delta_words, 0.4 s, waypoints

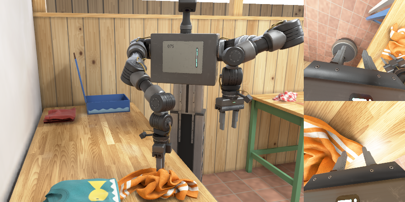R 38 560 1090, 0 100 0, 25 0 97, 47. L 317 378 1108, 0 100 0, -92 0 -39, 50. Base. Camera 590, 0 24 97, 100 0 0

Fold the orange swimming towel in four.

R down 17 cw 7 open 3 L right 0 B500500500
